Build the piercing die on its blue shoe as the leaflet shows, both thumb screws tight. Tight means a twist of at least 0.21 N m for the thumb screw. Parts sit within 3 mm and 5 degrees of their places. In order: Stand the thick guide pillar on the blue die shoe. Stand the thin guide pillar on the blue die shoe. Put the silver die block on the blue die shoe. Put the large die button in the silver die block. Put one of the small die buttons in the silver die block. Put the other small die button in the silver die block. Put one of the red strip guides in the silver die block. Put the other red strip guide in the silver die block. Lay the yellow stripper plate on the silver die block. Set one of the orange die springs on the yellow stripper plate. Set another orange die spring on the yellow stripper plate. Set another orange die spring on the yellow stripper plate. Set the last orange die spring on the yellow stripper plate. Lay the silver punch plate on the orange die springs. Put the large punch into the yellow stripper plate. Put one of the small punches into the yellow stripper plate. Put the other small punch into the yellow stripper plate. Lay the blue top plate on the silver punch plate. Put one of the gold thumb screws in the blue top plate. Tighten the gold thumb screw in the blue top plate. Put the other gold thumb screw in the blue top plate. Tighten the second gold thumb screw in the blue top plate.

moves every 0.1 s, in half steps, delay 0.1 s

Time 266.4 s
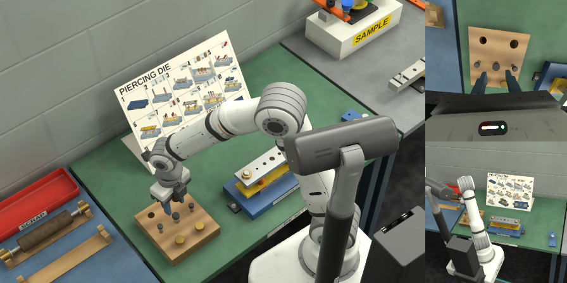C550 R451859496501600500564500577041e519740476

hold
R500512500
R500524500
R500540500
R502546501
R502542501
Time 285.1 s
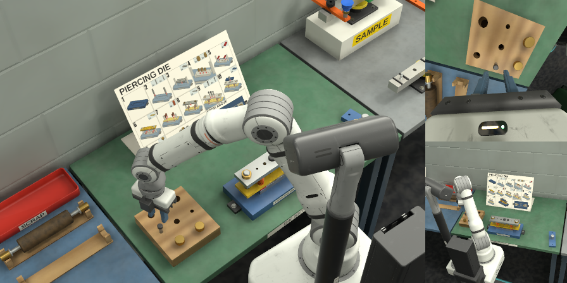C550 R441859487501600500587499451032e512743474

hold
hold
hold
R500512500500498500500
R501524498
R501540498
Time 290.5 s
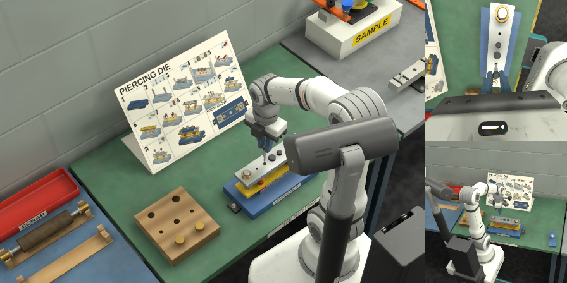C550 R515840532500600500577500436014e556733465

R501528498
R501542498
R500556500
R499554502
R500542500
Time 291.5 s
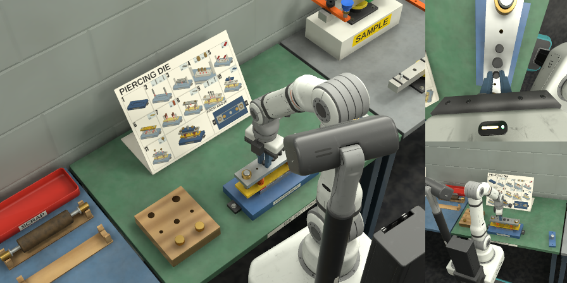C550 R515857532500600500577500436014e550733476

R500500500500500500510
R500500500500500500508
hold
hold
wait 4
R500484500
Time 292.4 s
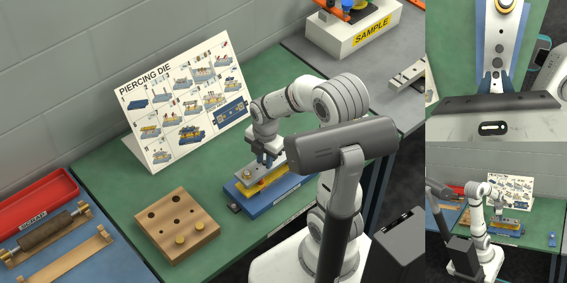C550 R515858532500600500577500436022e550733476

R506468502500500500503
R525454515
R546452534500502500504
R571462551
R588476565500502500503
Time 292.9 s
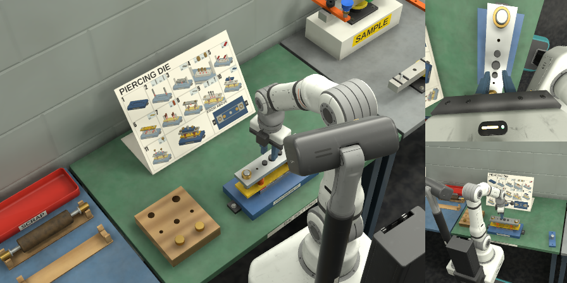C550 R520849535500600500577500436026e553733470

R599490570
R600500572501502498500
R600506572
R600508572501502498505
R600510572
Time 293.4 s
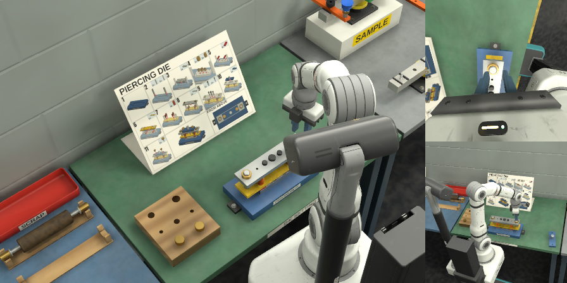C550 R544846553499600500576501434029e554733478

R600514572501502498503
R600516572
R600518572501502498500
R599522570
R599526570501502498504
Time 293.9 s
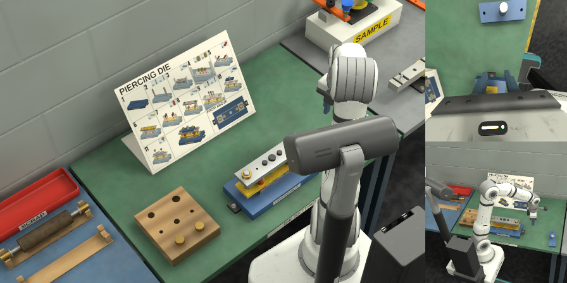C550 R570850572499600499574501433037e560738497

R597530569
R591536566
R574542554
R555542541501502498500
R532536526
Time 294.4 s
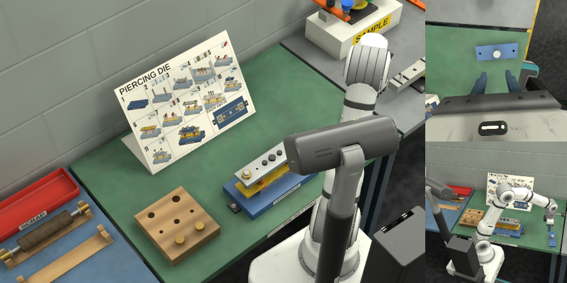C550 R593858589499600499574500432041e572747515

R515528513
R505518504
R502510501
hold
hold
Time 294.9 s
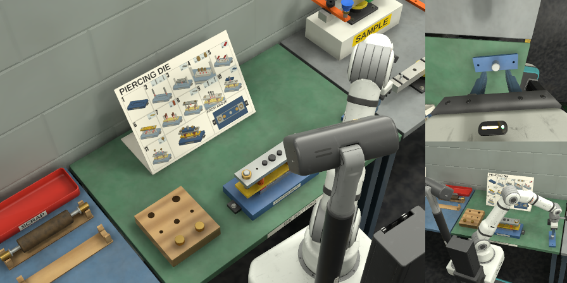C550 R598864592499600499573500432041e575751521

hold
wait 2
R500516500
R500534500
R498554501
R498566501
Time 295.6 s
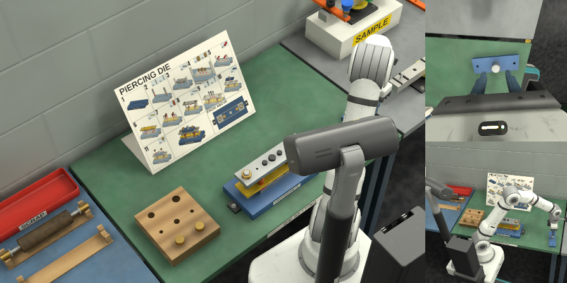C550 R598868592500600499573500432041e575753522

R500560500
R500544500
R501524498
R500512500502500501475
R500504500
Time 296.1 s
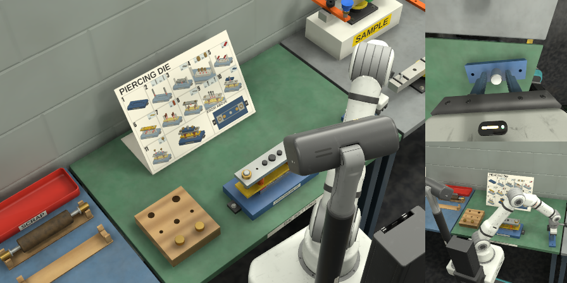C550 R598881593500600499573500432041e577758529

hold
R500500500
hold
hold
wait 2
R500484500
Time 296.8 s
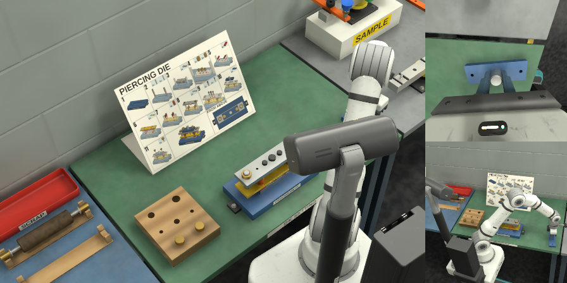C550 R598881592499600500573500432025e578758529

R498464499500498500500
R488430492500494500500
R474400480500486500500
R452394463500474500500
R433404452500464500500
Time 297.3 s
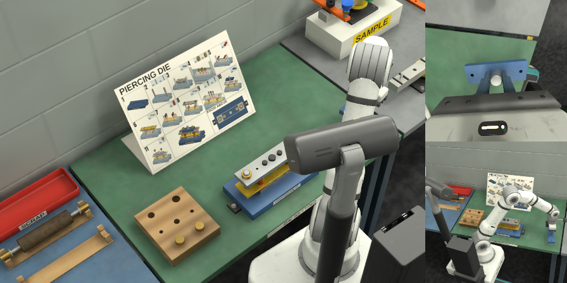C550 R594867590499600499578500437025e574752522

R417418441500458500500
R412426437500454500500
R409436432500452500500
R405442431500450500500
R401448430500450500500
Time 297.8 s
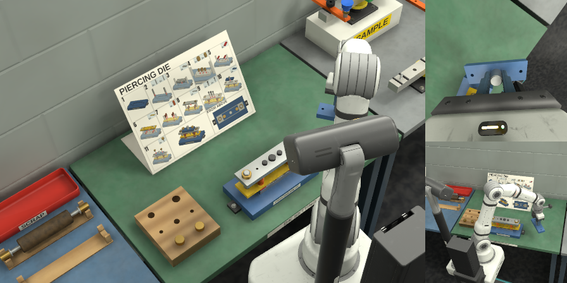C550 R572849574500600500596500473025e562739500

R401450430500448500500
R402454428500448500500
R400458428499448502500
R398466427499448502500
R398472427500446500500
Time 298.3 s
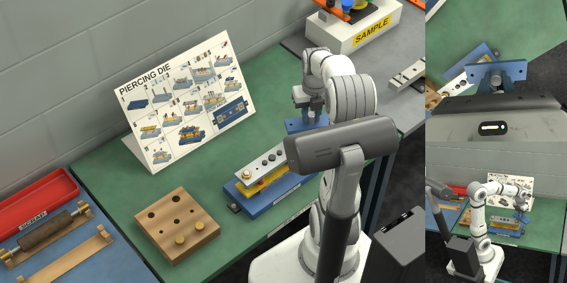C550 R546838555500600499598501520025e555733477

R398486429500446500500
R403500433499450502500
R424522447499460502500
R448536462499472502500
R474534480500486500500
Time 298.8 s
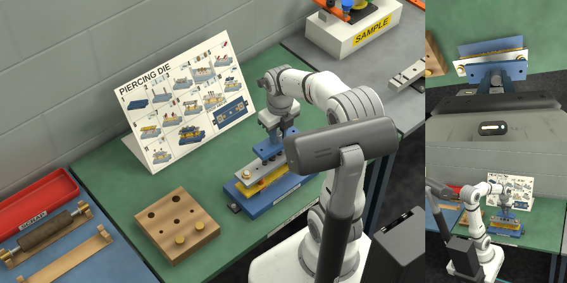C550 R523840538500600500581500559025e556733466

R490522493
R496510499
R498504499
hold
hold
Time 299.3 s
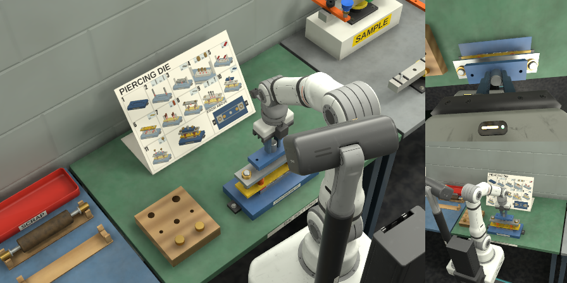C550 R520846536500600500578500562025e554733469

hold
R500494500
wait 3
R500504500
R500514500501498502500
R500518500
R502514499500500500500
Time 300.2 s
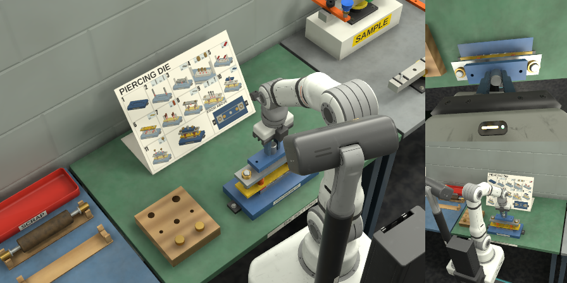C550 R520850537499600500578501563025e553733471

R502508499
R500504500
hold
hold
R500500500500500500514
hold
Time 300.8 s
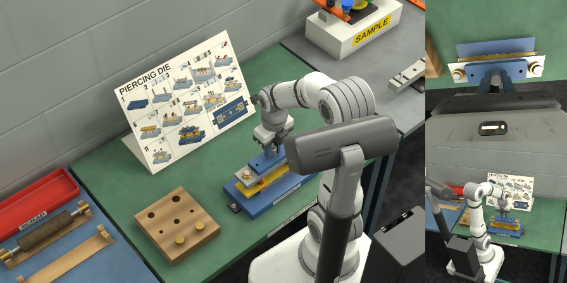C550 R520852537499600500578501563025e552733473

hold
hold
hold
hold
R500484500
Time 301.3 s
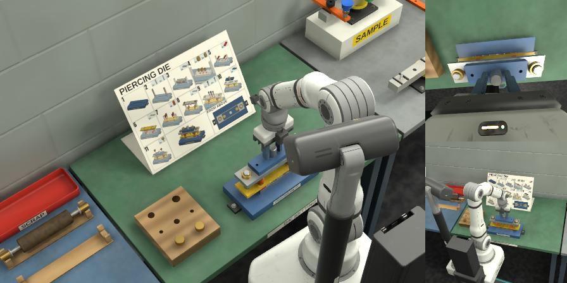C550 R520852537499600500578501563039e552733473

R501468498
R497448495500498500500
R489438488500494500500
R465448469500482500500
R442472448500470500503
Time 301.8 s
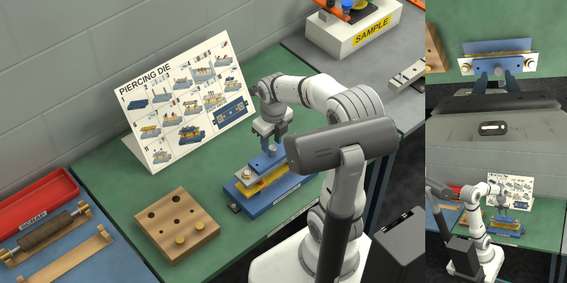C550 R517840534499600500574501567039e557733464

R424500432500460500500
R416518424500454500500
R412530421498452499500
R412538421498452499500
R412544421498454499500
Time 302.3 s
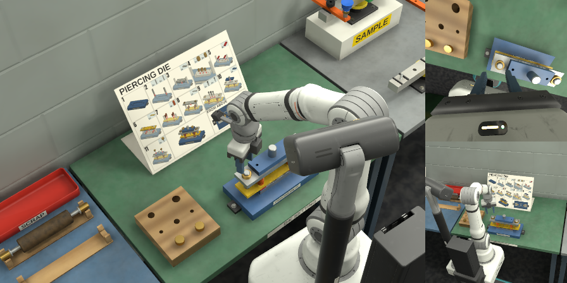C550 R498843516500600500546500589042e557733464

R414544421498454501503
R416546422498454501500
R418548424499456502504
R426546433499460502500
R439540445498466501500
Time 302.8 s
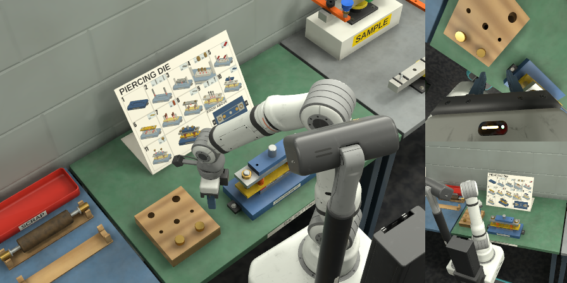C550 R476855496501600501507499600046e543734471

R457534461498476501500
R474526476498486501500
R487516488
R495510495500498500500
hold
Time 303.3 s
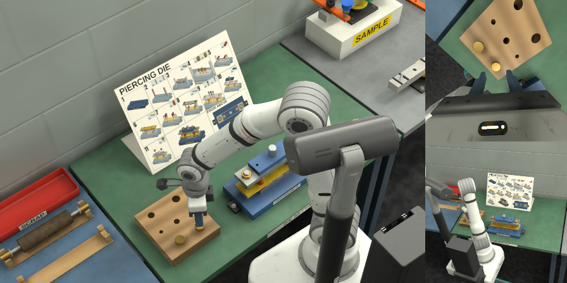C550 R468861489501600499492501600046e531736472

hold
hold
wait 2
R500514500
R500528500
R500546500
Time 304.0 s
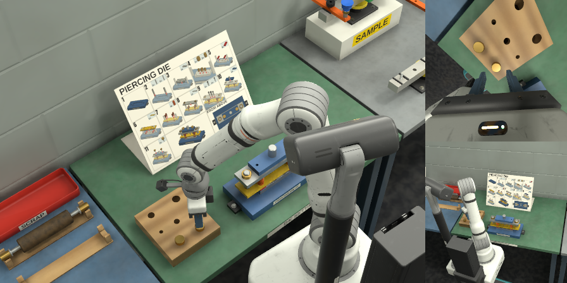C550 R468863489501600500492500600046e530736473

R499556502
R500552500
R500536500
R500520500
R500510500499500502491
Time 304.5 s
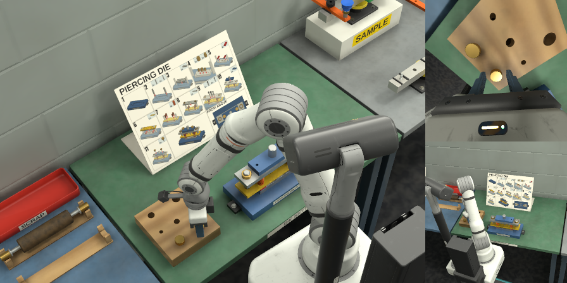C550 R468875489501600500492500600046e520740475

hold
R502500501500500500500
R500500500500500500491
hold
R500500500500500500491
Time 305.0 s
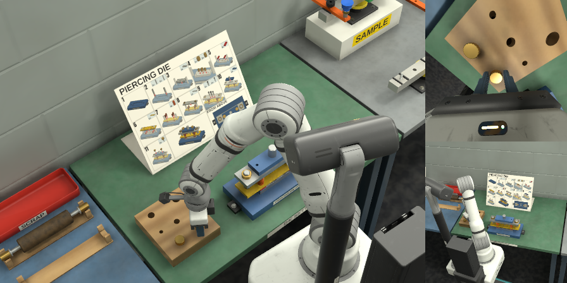C550 R468876489500600499492501600028e518740476

hold
R500498500500500500491
hold
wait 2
R500484500
R502466501
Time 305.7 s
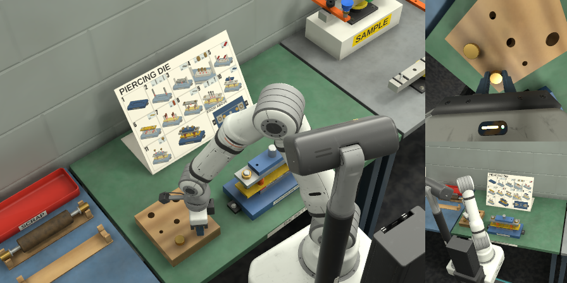C550 R468876489500600499492501600026e518740476

R505438504500498500500
R510418509500494500500
R528406525501482498500
R547406540501472498500
R563416557500462500500
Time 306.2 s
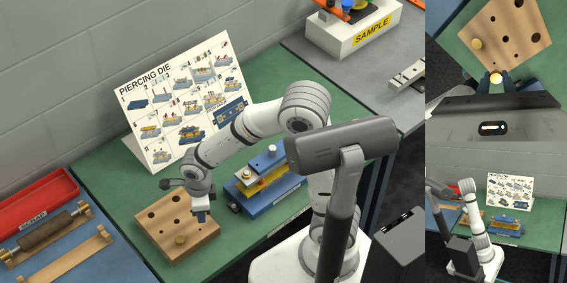C550 R471860491500600499485501599026e534735472

R574428567500454500500
R582440571502450499500
R583448574502448499500
R586456577501448498500
R588462579501446498500
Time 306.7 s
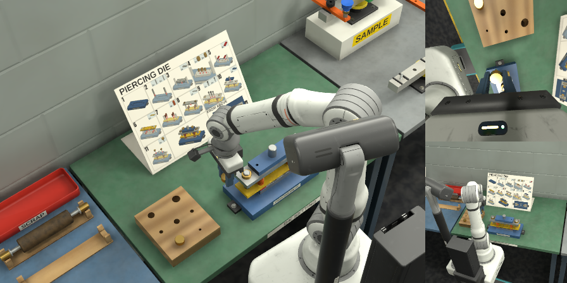C550 R490841508499600499447500585026e556733465

R589468582502444499500
R591470582502444499500
R593476583503444497500
R591486582503444497500
R588504579501444498500
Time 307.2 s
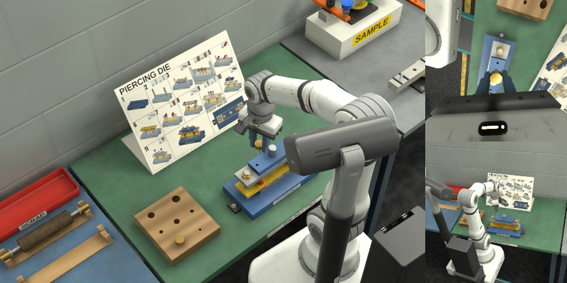C550 R515832531499600499411500545026e559733460

R583520574501448498500
R563536556501462498500
R538546534501476498500
R518540518502488499500
R506528508
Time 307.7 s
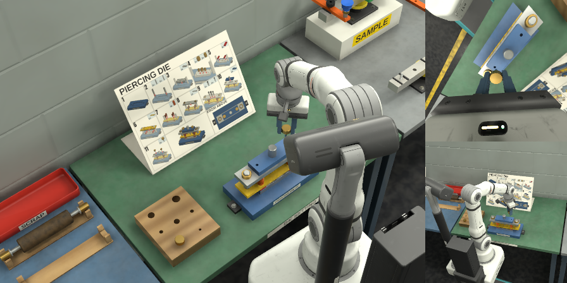C550 R530838545499600498401500513026e555733469

R502516501500498500500
R500510500
R501506502500500500500
hold
hold
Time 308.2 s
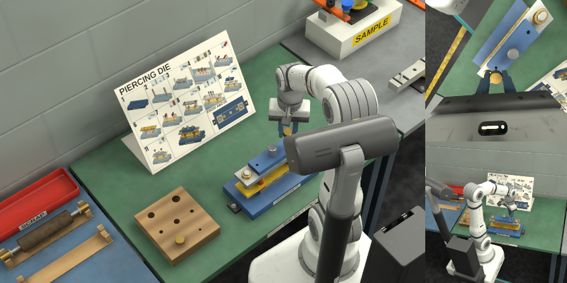C550 R531843546500600499401500511026e554733472

R498498499
hold
hold
hold
R500510500
R498520499
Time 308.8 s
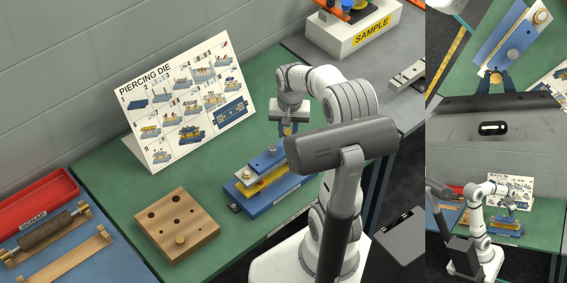C550 R531843546500600499401500511026e554733472

R498522499
R500520500
R500522500
R500526500
R500520500
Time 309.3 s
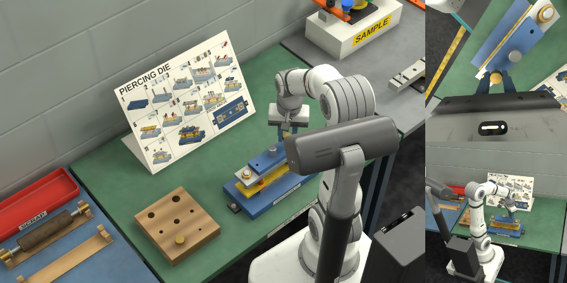C550 R531849546500600499401500511026e553733477

R501512498
hold
hold
R501502498500524500500
R501502498500552500500
